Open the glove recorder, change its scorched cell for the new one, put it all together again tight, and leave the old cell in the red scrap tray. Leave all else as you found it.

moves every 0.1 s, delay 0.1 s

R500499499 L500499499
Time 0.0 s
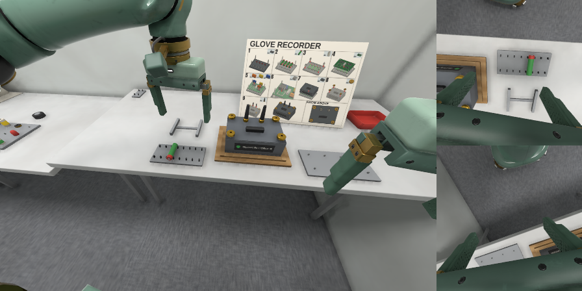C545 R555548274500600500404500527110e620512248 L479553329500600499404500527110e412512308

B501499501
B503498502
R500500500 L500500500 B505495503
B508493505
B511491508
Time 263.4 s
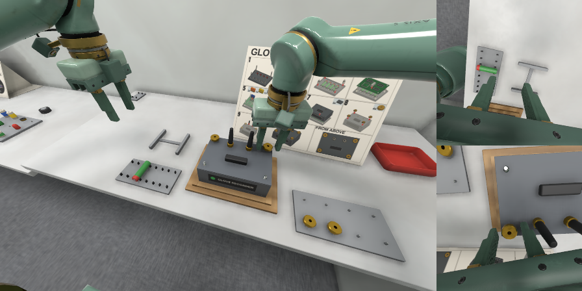C545 R533569319500600500400500509038e587506272 L439551331499600500527500596045e383520292

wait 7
R500500500500504500500
R500500500500515500500
R500499499500526500500
R500499499500530500500
R500499500500530500500
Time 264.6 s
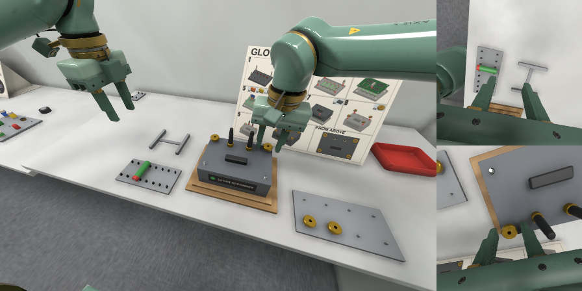C545 R533569319500600500409501542038e587507272 L439551331499600500527500596045e383520292

R500500500500530500500
R499500499500530500500
R500499499501530500500
R500499500501530500500
R500499500500530500500
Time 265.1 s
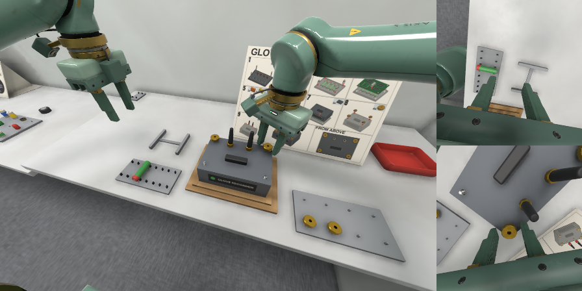C545 R533569319500600500442500582038e588507272 L439551331499600500527500596045e383520292

R500500499500530500500
R500500499500530500500
R500499499500530500500
R500499500500530500500
R500499499500530500500
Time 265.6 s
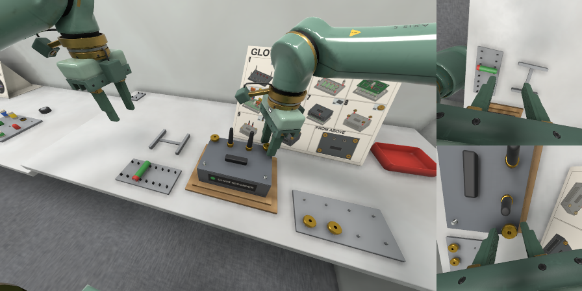C545 R533569319500600499497501600038e588508273 L439551331499600500527500596045e383520292

R500499499500530500500
R500500499501530500500
R500500500501529500500
R500499500500529500500
R500499500500530500500
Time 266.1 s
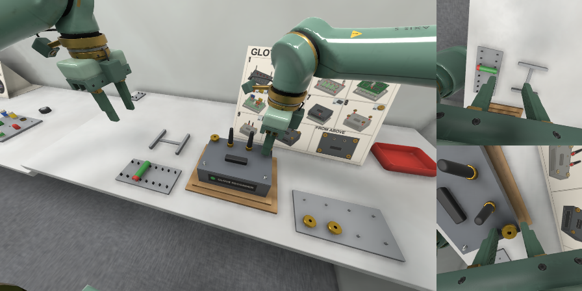C545 R533569319500600500556500583038e589509273 L439551331499600500527500596045e383520292

R500500499500530500500
R500500499500530500500
R500499499500530500500
R500499500500530500500
R500499500500530500500
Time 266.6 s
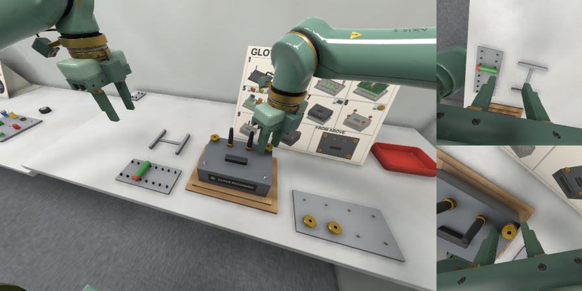C545 R533569319500600500590500543038e589510273 L439551331499600500527500596045e383520292

R500499499500530500500
R500500499500530500500
R500500499500526500500
R500499499500515500500
hold
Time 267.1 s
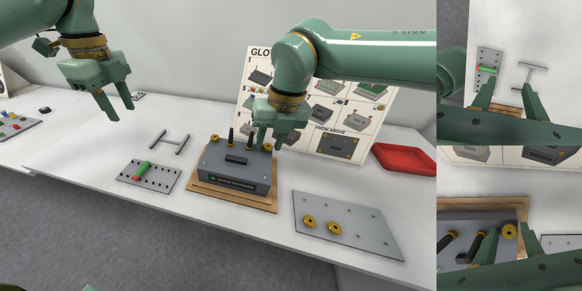C545 R533569319499600500600501492038e589511274 L439551331499600500527500596045e383520292

hold
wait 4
R499500499500500500496
hold
R500499500501500500496
hold
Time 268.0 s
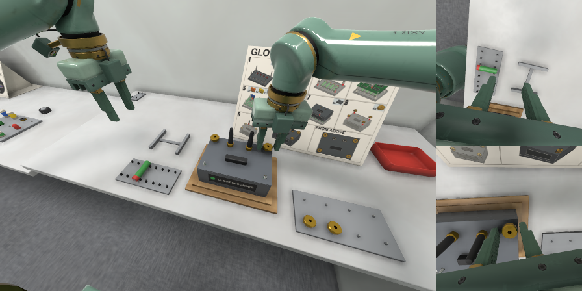C545 R532569319499600500600500490034e589511274 L439551331499600500527500596045e383520292

R500499499500500500496
R500500499
R500500499500500500496
hold
R500499499500500500496
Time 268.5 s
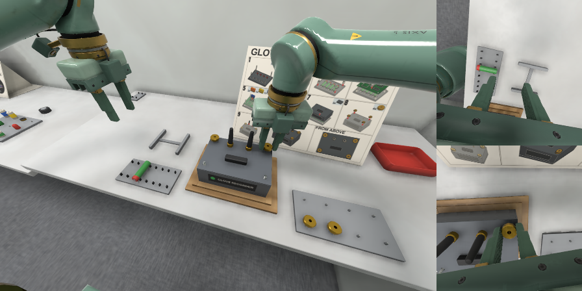C545 R533569319500600500600500490023e589511273 L439551331499600500527500596045e383520292

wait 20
R500499499500495500500
R500499499500480500500
R500499499500466500500
R500499499500462500500
R500499499500462500500
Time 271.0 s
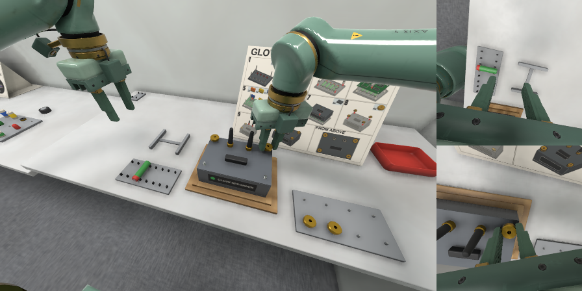C545 R533569319499600500598500519023e589511273 L439551331499600500527500596045e383520292

R500499499500461500500
R500499499500461500500
R500499499500461500500
R500499499500461500500
R500499499500462500500
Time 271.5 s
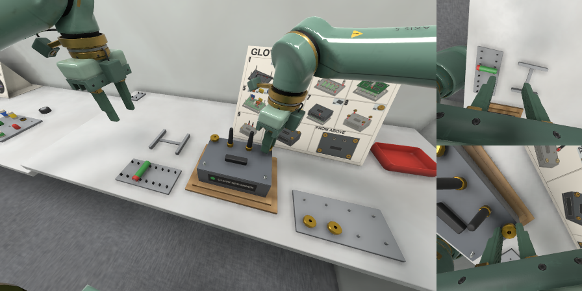C545 R533569319500600500559500581023e589509273 L439551331499600500527500596045e383520292

R500499499500461500500
R500499499500461500500
R500499499500461500500
R500499499500461500500
R500499499500462500500
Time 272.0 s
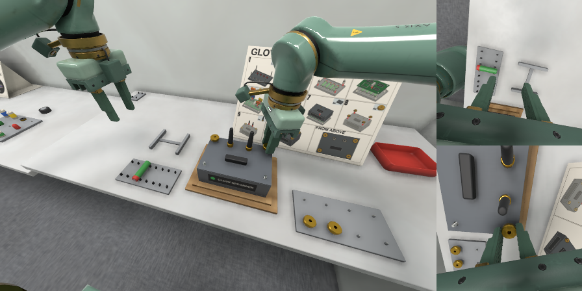C545 R533569319500600500488500599023e588508273 L439551331499600500527500596045e383520292

R500499499500462500500
R500499499500461500500
R500499499500461500500
R500499499500461500500
R500499499500461500500
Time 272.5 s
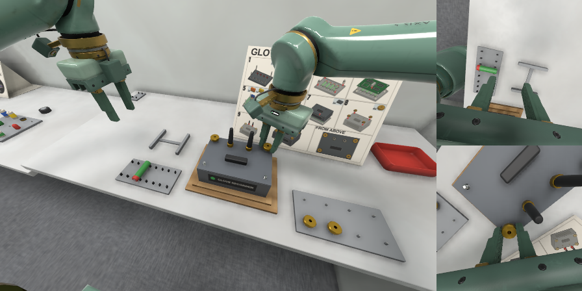C545 R533569319500600500420500559023e587507272 L439551331499600500527500596045e383520292

R500499499500461500500
R500499499500466500500
R500499499500481500500
hold
hold
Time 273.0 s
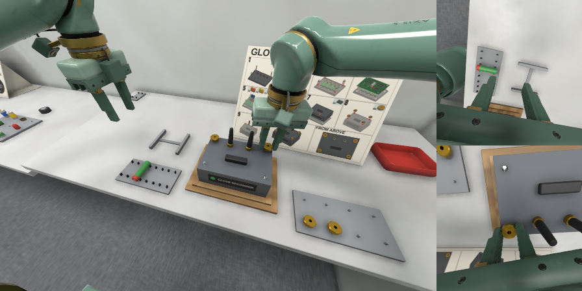C545 R533569319500600500400500509023e587506272 L439551331499600500527500596045e383520292

hold
hold
hold
R500498499
hold
R500499499
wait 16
R500499499500500500515
hold
hold
hold
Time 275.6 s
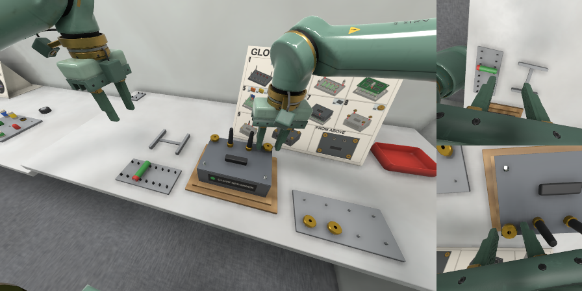C545 R533569320500600500400500509038e587506272 L439551331499600500527500596045e383520292

R500500500
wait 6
R500499499500500500496
hold
R500499499500500500496
hold
R500499500500500500496
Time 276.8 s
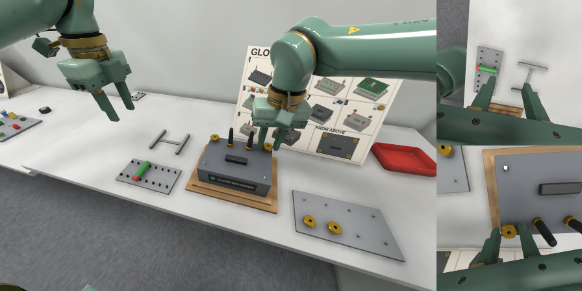C545 R533569319500600500400500509030e587506272 L439551331499600500527500596045e383520292

hold
R500500499500500500496
hold
R500500499500500500496
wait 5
R500499500
hold
hold
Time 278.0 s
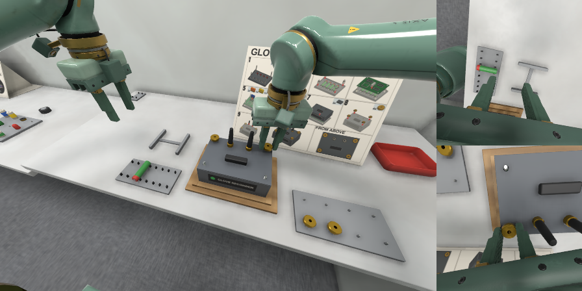C545 R533569320500600499400500509023e587506272 L439551331499600500527500596045e383520292

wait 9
R500499499500500500515
R500499499500500500514
hold
hold
hold
R500500500
hold
hold
hold
hold
hold
R500499499500503500500
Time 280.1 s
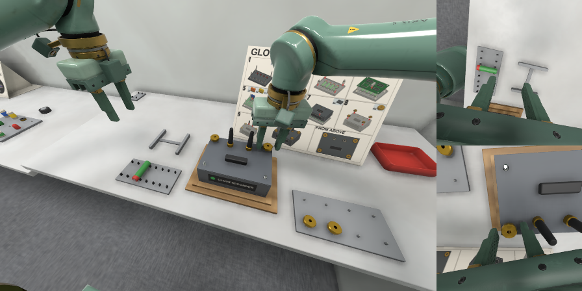C545 R533569320500600499400500509037e587506272 L439551331499600500527500596045e383520292

R500499499500514500500
R500499499500525500500
R500500499500530500500
R500500499500530500500
R500499499500530500500
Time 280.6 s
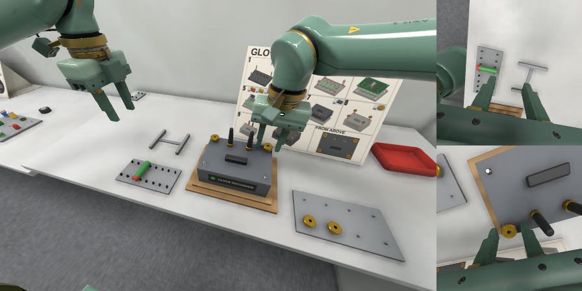C545 R533569320500600499409501540037e587507273 L439551331499600500527500596045e383520292

R499499499500530500500
R499500500500530499500
R500500500500530499500
R500499500501530500500
R500499499501530500500
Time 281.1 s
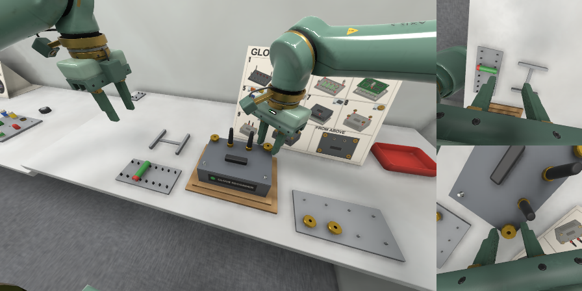C545 R533569320501600499446502584037e587507273 L439551331499600500527500596045e383520292

R500499499500530500500
R500499500500530500500
R500500500500530500500
R500500499500530500500
R500499499500530500500
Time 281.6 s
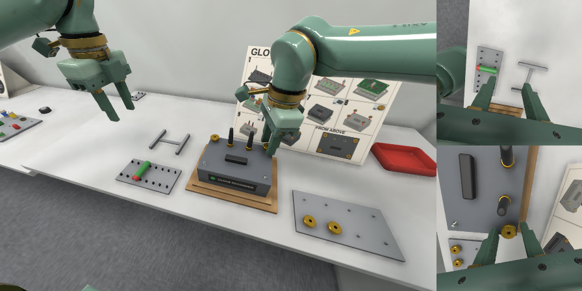C545 R533569320500600499501501600037e588508273 L439551331499600500527500596045e383520292

R500499499500530500500
R501500499500530499500
R501500499500530499500
R500499499500530500500
R500499499500529500500
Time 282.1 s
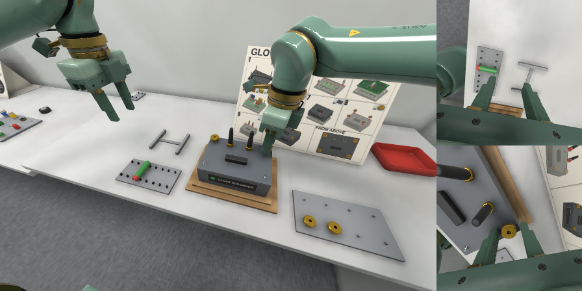C545 R533569319500600499561501579037e588509273 L439551331499600500527500596045e383520292

R500499500500529500500
R499499500501530500500
R499500499501530499500
R500500499500530499500
R500499500500530500500
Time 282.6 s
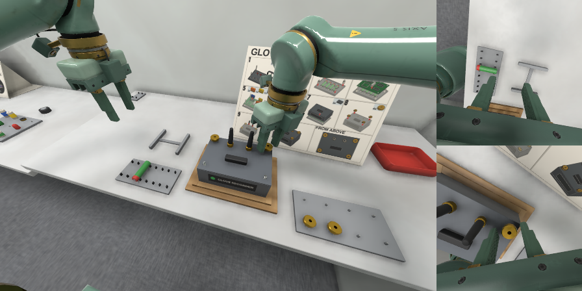C545 R533569319500600499592500539037e588510273 L439551331499600500527500596045e383520292

R500499500500530500500
R501500499500527500500
R500500499500516500500
hold
hold
